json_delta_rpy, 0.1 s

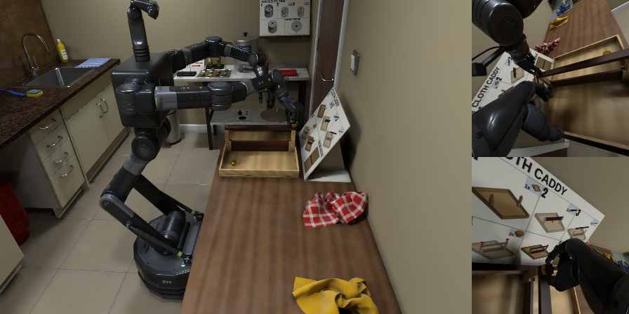R 636 58 162, 0 0 -100, 89 -45 0, 9, tips 3 30 124, 21 65 125, 7 45 69, -10 41 62, -22 40 56. L 499 216 189, 0 0 -100, -54 84 0, 69, tips 15 -5 125, 24 -89 125, 6 -89 125, -10 -41 66, -22 -39 60. Base. Camera 539 -1289 833, -11 84 -54, 99 11 -4

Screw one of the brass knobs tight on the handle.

{"right": {"position": {"x": -0.3, "y": -0.5, "z": 0.2}, "grip": 0.00}}
